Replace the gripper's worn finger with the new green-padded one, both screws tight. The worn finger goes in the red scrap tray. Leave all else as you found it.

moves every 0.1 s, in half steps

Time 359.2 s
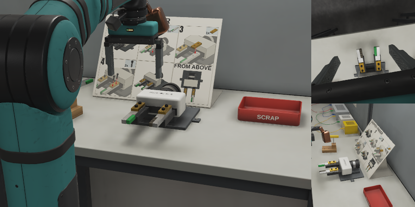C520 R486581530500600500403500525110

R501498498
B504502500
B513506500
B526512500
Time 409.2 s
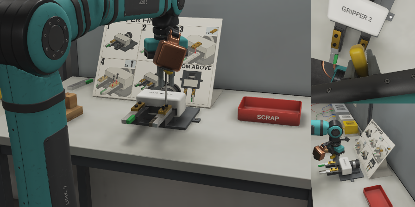C520 R506599566500600500594501533017

R499500497503346499500
R499500497503346499500
R501500498503344499500
R500500500501344498500
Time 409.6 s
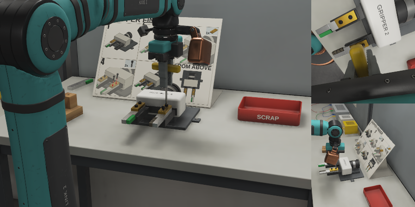C520 R506599565500600500540500592017

R500500500500344500500
R500500500500344500500
R501500498502344501500
R501500498502346501500
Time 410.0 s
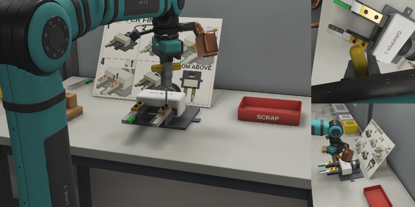C520 R506599566500600499460501591017

R501498498502346501500
R500498500502346501500
R500498500502344501500
R500498500502344501500
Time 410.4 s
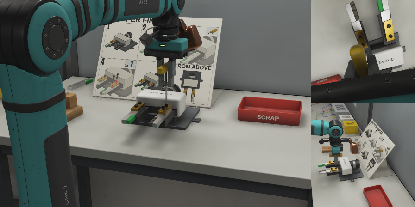C520 R506598566500600499405500532017

R498500499502346501500
R498500499502346501500
R498498499502346501500
R500498500502346501500
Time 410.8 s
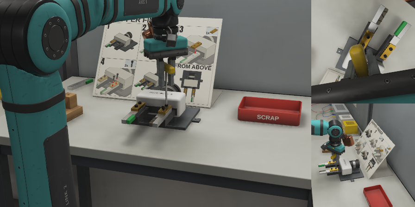C520 R506598566501600499408500461017

R500498500501346503500
R500498500501348503500
R498498499500348500500
R498498499500346500500
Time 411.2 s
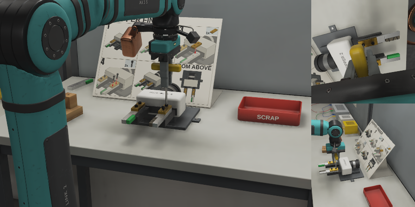C520 R506598566500600500475500403017

R498498499500354500500
R498492499500392500500
R498486499500436500500
R498484499
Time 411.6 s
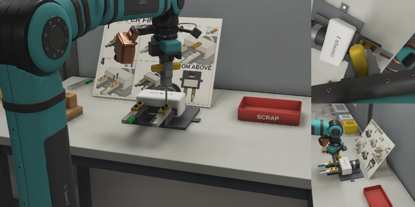C520 R506598566500600499539499408017

hold
R501492498502498501500
hold
hold
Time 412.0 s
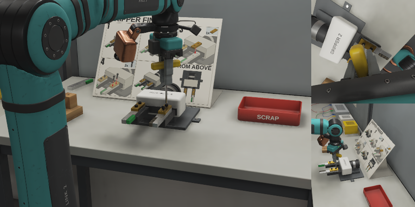C520 R506597566500600500543500409017

R499498497
R499498497500508500500
R499498497500546500500
R499498497500592500500
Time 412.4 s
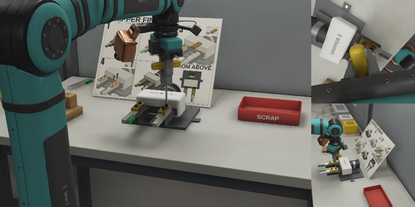C520 R506597566500600500538500407017

R499498497500628500500
R498498499500644500500
R501498498500650500500
R501498498500652500500
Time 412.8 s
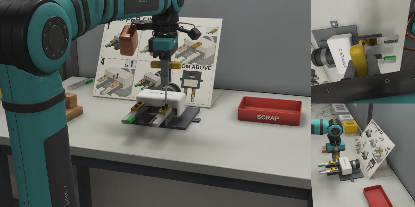C520 R506597566500600500478500403017

R501498498501654498500
R499498497501654498500
R499496497501654498500
R499496497500652500500
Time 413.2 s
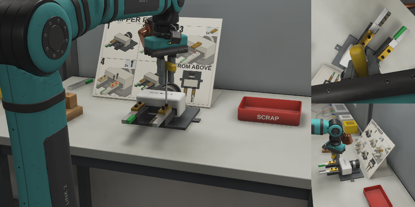C520 R506597566500600500413500450017

R499496497500652500500
R499498497500654500500
R499498497501654498500
R499498497501654498500
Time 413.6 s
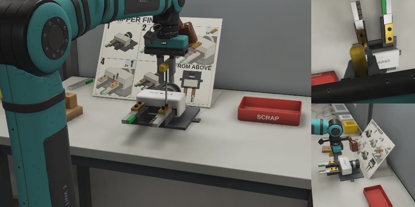C520 R506597566499600500408499539017

R499498497501654498500
R499498497500654500500
R499498497500654500500
R497496497498654499500
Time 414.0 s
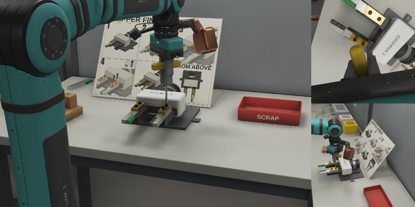C520 R506597565500600501466499594017

R496496499498654499500
R498496499498652499500
R498498499500652500500
R498498499500654500500
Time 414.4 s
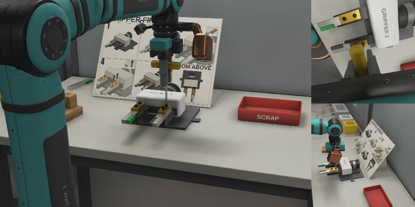C520 R506597566500600500546500589017

R498498499500654500500
R498498499500654500500
R500498500499654502500
R501500498499646502500
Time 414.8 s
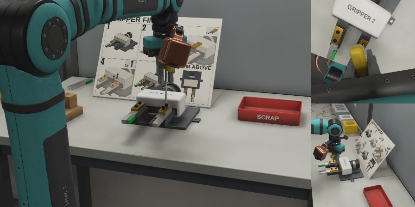C520 R506597566501600500596500526017

R501504498500608500500
R499510497500564500500
R499510497
hold
